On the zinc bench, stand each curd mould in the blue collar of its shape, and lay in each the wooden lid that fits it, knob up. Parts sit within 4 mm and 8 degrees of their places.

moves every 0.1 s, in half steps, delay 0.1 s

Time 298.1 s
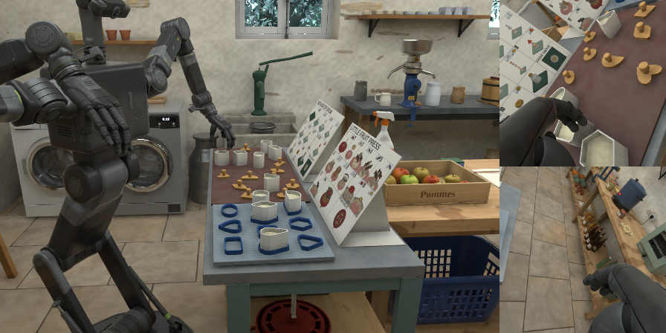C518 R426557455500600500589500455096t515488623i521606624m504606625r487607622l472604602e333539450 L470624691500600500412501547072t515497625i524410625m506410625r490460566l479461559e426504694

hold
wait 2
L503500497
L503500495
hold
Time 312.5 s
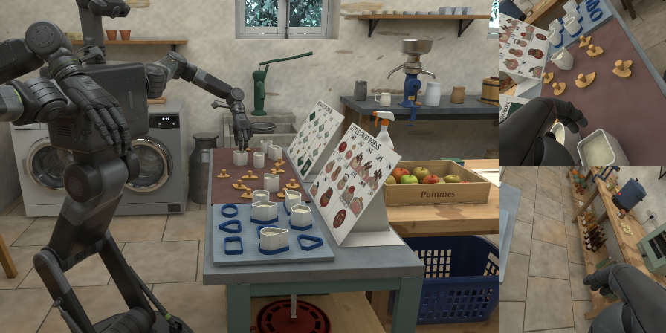C518 R426557455500600500589500455096t515488623i521606624m504606625r487607622l472604602e333539450 L490624691500600500466500594068t515495624i524412626m506412625r490460566l479461560e420539707

hold
hold
L501506496
L500514494
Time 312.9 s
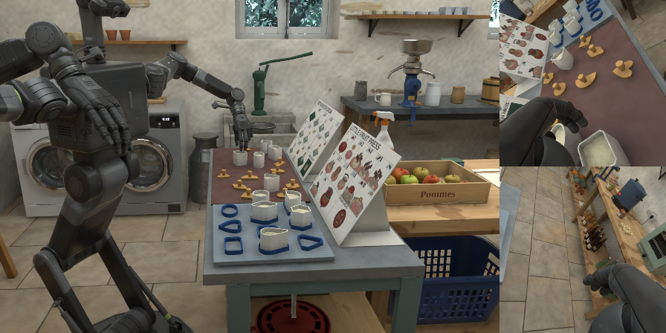C518 R426557455500600500589500455096t515488623i521606624m504606625r487607622l472604602e333539450 L490625691500600500466500594068t515495624i524412626m506412625r490460566l479461560e420539707

L502524493
L501530496t500498500i500502500m500503500
L501532498t500492500i500508500m500508500
L502528500t500488500i500512500m500512500
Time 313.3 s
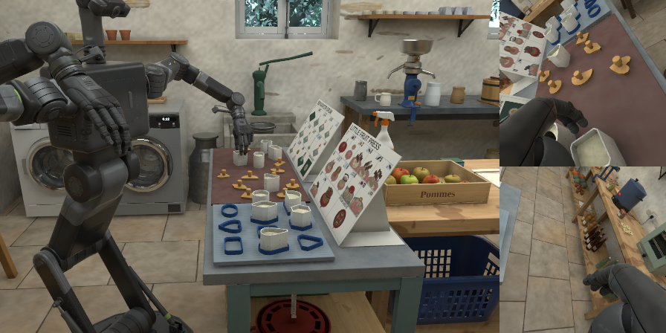C518 R426557455500600500589500455096t515488623i521606624m504606625r487607622l472604602e333539450 L490632690500600500466500594058t515490625i524417626m506417625r490460566l479461560e422541707

L501520498t500489500i500512500m500512500
L500514498t500490500i500512500m500512500
L500508500t500498500i499501500m500501500
Lt501490499i499503499m500502499r500499498l500500498
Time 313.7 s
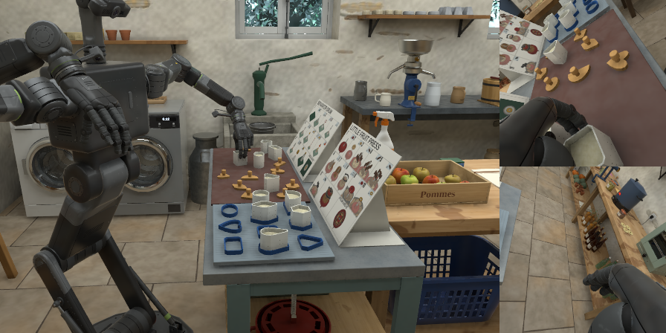C518 R426557455500600500589500455096t515488623i521606624m504606625r487607622l472604602e333539450 L491634690500600500466501594048t515487625i524424626m506424626r490460566l479461560e424542707

Lt502482497i499506499m500505498r500500497l500500497
Lt502481497i499508499m500508498r500500497
Lt502480496i499511498m500511497r500500497l501500497
Li499512498r500500497
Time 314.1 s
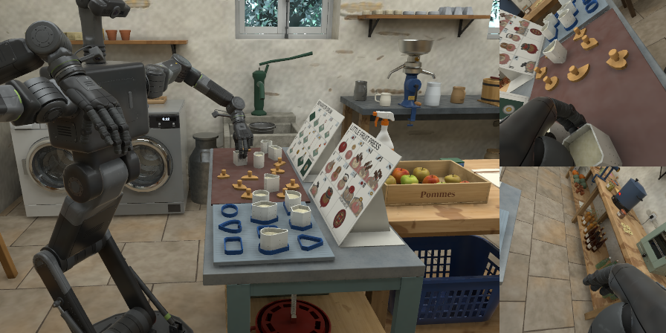C518 R426557455500600500589500455096t515488623i521606624m504606625r487607622l472604602e333539450 L491634690500600500466500594047t515485624i524423625m507423625r490460561l479461555e424542707

Lr500500497l501499498
L501498498r500500497l500500498
L501486498
L500470498t501480497m499510498r500499497l500500498
L500446498
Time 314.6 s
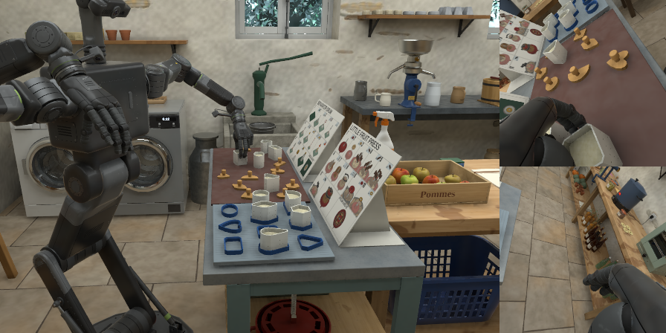C518 R426557456500600500589500455096t515488623i521606624m504606625r487607622l472604602e333539450 L491632690500600500466500594047t515485624i524423625m507423625r491460558l479461553e422541707

L500430498
L501430498r499499499l500499499
L501442498
L501466498
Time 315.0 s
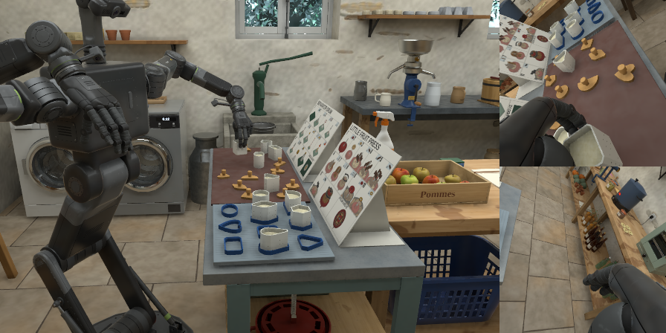C518 R426557455500600500589500455096t515488623i521606624m504606625r487607622l472604602e333539450 L490619690500600500466500594047t515485624i524423625m506423625r490459557l479460552e417537707

L501486498i499510499r500498499l500499499
hold
hold
hold
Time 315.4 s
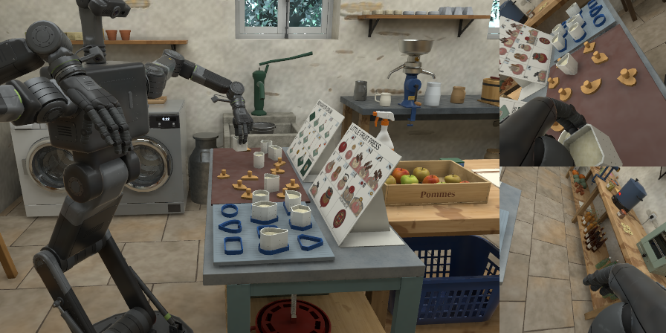C518 R426557456500600500589500455096t515488623i521606624m504606625r487607622l472604602e333539450 L490617690500600500466500594047t515485624i524423626m506423625r490457556l478459551e417537707

L505492478
L509486454500502500500
L512482427
L512482408500504500500
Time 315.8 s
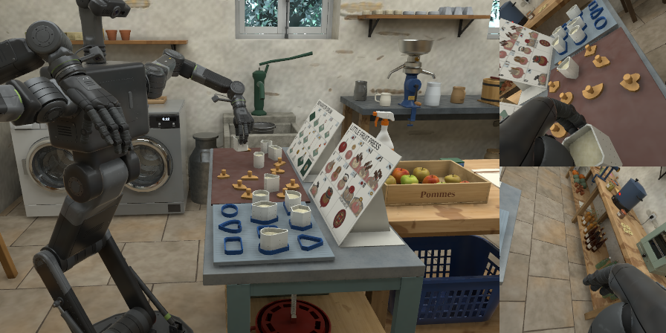C518 R426557456500600500589500455096t515488623i521606624m504606625r487607622l472604602e333539450 L492616683500600500467500594047t515485624i524423626m506423625r490457556l478459551e418536707

L515484395500504500500
L517488386500506500500
L516492385500506500500
L516496385500506500500
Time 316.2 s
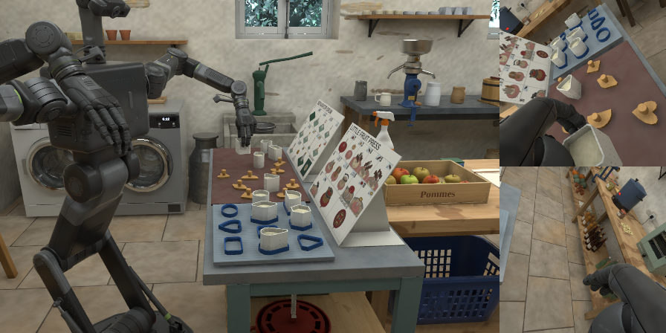C518 R426557455500600500589500455096t515488623i521606624m504606625r487607622l472604602e333539450 L495613660500600500470500596047t515485624i524423626m506423625r490457556l478459551e424535706

L516498385500504500500
L518498382498504500500
L518498384498506500500
L518498384
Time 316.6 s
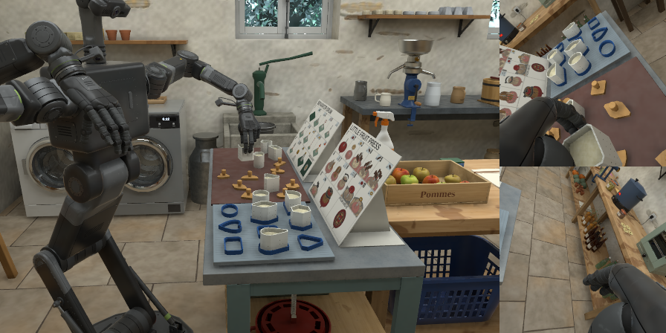C518 R426557455500600500589500455096t515488623i521606624m504606625r487607622l472604602e333539450 L498613637499600500474500597047t515485624i524423626m506423625r490457556l478459551e437539704

L518498382500506498500
L516498383
L516496385500506500500
L516496383
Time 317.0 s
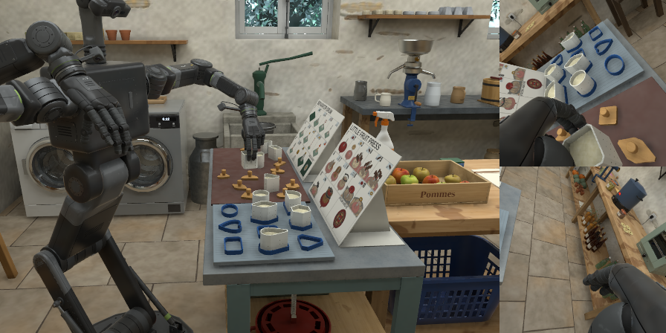C518 R426557455500600500589500455096t515488623i521606624m504606625r487607622l472604602e333539450 L502613610499600500478500598047t515485624i524423626m506423625r490457556l478459551e453548697

L516496385500504500500
L516498385498506500500
L517498386498506499500
L516498385500506498500
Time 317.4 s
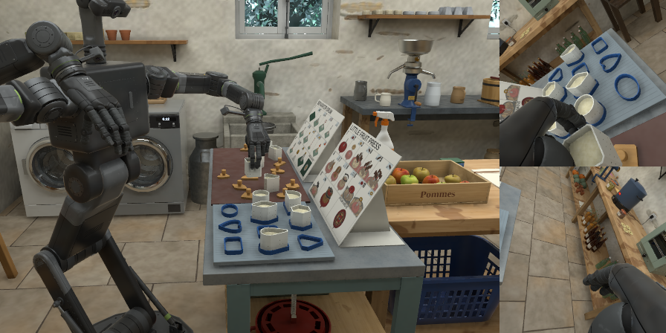C518 R426557455500600500589500455096t515488623i521606624m504606625r487607622l472604602e333539450 L504613590499600499481500598047t515485624i524423626m506423625r490457556l478459551e469559683

L514498385
L514498385500504500500
L515498387500506500500e556522401
L517498386498506499500e550514397
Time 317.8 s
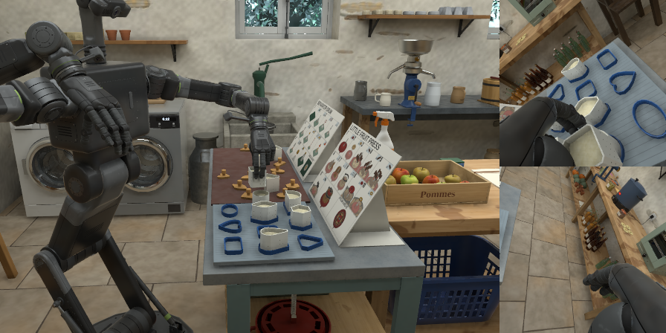C518 R426557455500600500589500455096t515488623i521606624m504606625r487607622l472604602e333539450 L508614566499600500485500599047t515485624i524423626m506423625r490457556l478459551e482566664

L516496385498506499500
L514498385
L515500387500504500500
L514506391500506500500
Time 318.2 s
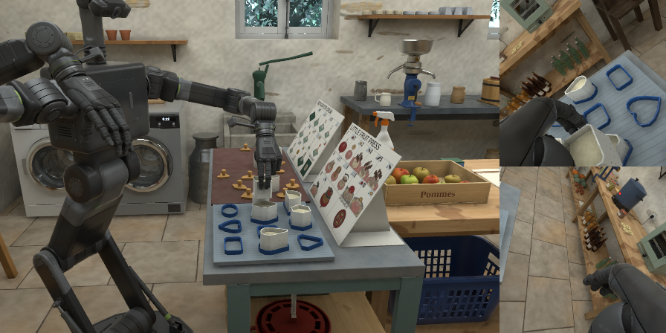C518 R426557455500600500589500455096t515488623i521606624m504606625r487607622l472604602e333539450 L511614542498600500488500599047t515485624i524423626m506423625r490457556l478459551e490569641

L513516398
L512528408498504499500
L508540432
L506548457500502498500
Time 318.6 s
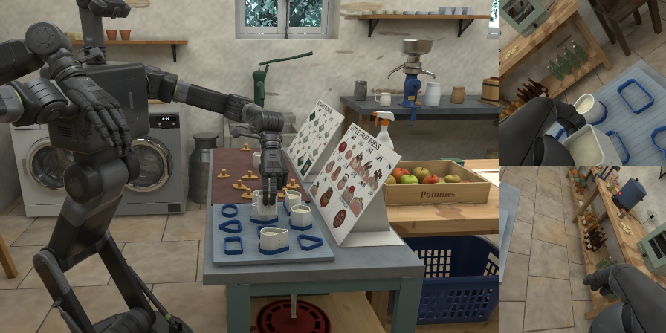C518 R426558454500600500589500455096t515488623i521606624m504606625r487607622l472604602e333539450 L513619522498600500492500600047t515485624i524423626m506423625r490457556l478459551e490572621

L504546483
L501536496
L500518502498500499500e498504500
L499506504
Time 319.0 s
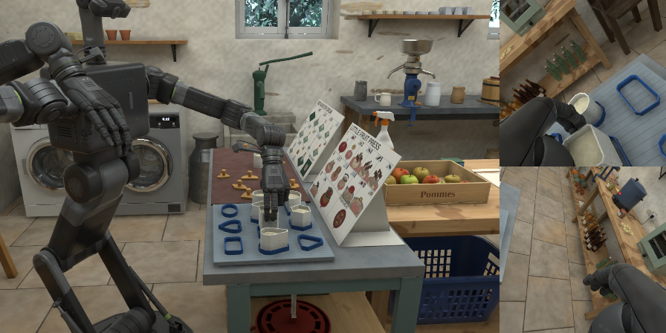C518 R426557455500600500589500455096t515488623i521606624m504606625r487607622l472604602e333539450 L514627520499600500492500600047t515485624i524423626m506423625r490457556l478459551e489575617

Lt500480496
L499498502
hold
L499498502
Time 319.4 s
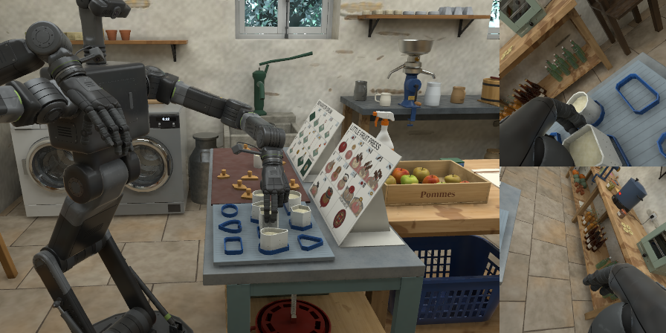C518 R426557455500600500589500455096t515488623i521606624m504606625r487607622l472604602e333539450 L514627520499600499492501600047t514485624i524423626m506423625r490457556l478459551e489575617

L499500504
L499504504
L499510504
L499514502
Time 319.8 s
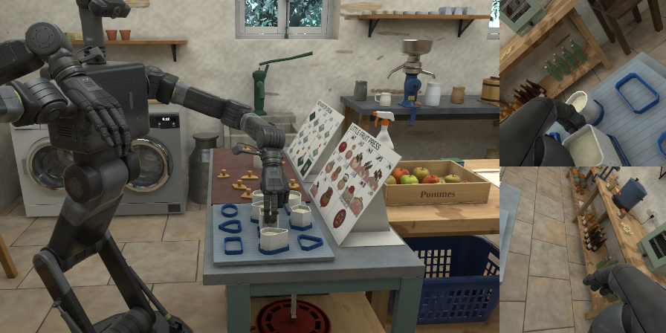C518 R426557455500600500589500455096t515488623i521606624m504606625r487607622l472604602e333539450 L514629520499600499492501600047t514485624i524423626m506423625r490457556l478459551e489575618

L499514502
L499512502
L499510502
L499506502
